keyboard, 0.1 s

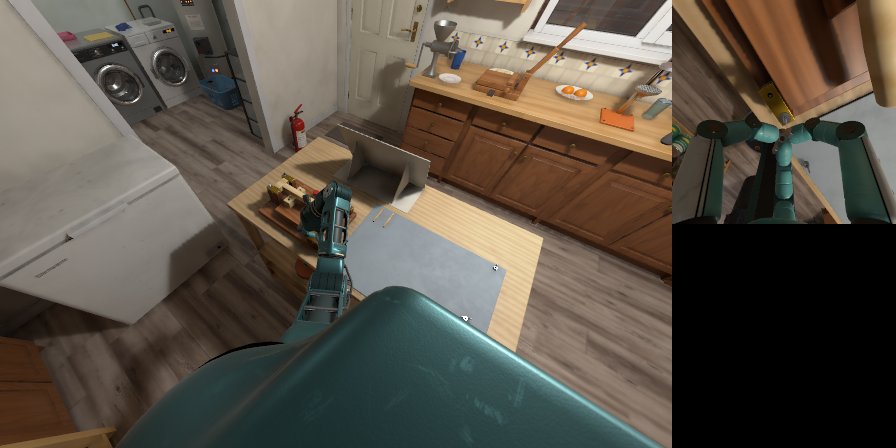R -68 689 442, 0 100 0, 99 0 -11, 9, tips 0 -15 136, 11 6 136, -9 5 136. Base. Head -53 54. Camera 791, 0 81 59, 100 0 0

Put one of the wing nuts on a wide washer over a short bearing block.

> d1 f5 i1 x9
